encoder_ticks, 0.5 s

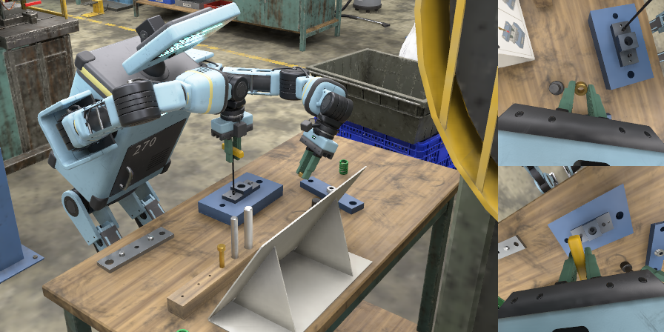R joints 149 15 -101 105 -63 80 101, 409 -5 172, 0 0 -100, 27 96 0, 15. L joints 119 27 -83 70 115 -90 -76, 575 109 119, -24 -41 -88, -87 50 0, 22. Torso joints 380. Base. Camera 1330 -1248 940, -51 73 -46, 82 57 -1
3738,2214,897,3247,1333,2958,3201,15,3407,2359,1101,2843,3361,1023,1186,22,380,0,0,2048

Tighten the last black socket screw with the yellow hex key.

3653,2222,984,3245,1269,3036,2545,0,3404,2358,1100,2842,3361,1024,1184,0,382,0,0,2048
